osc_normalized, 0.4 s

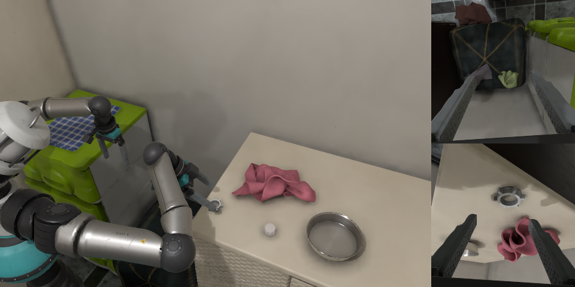R 356 -410 61, 30 -54 -79, 87 49 0, 76. L 401 -1 17, 0 0 -100, 0 100 0, 80. Camera -253 -767 878, 66 36 -65, 45 -89 -4

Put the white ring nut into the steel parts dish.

[0.053, -0.027, -0.266, 0.000, 0.000, 0.000, -0.90, 0.000, 0.000, 0.000, 0.000, 0.000, 0.000, -1.00]
